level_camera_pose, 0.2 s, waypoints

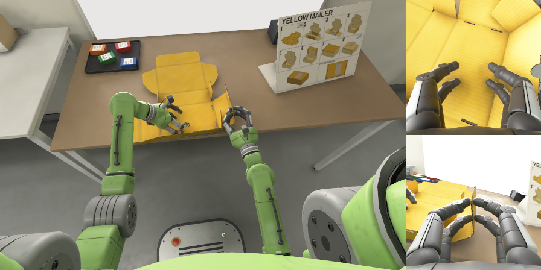R 114 590 436, -24 1 97, 95 -23 23, 2, tips 18 -11 144, 18 7 143, -18 9 144, -18 -9 144. L -90 660 443, 57 76 30, 46 0 -89, 52, tips 19 34 146, 18 -34 147, -18 -34 146, -18 34 146. Base. Camera 1429, 0 87 50, 100 0 0
R529647359476501597595477523002t500500500i500500500m500500500r500500500 L477665361557576530546500411052t500500500i500500500m500500500r500500500 B500500500

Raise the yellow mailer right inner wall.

R529647359476501597595478523006t500498500i500503500m500502500r500498500 L478666360557577530546500411052m500500501r500504501
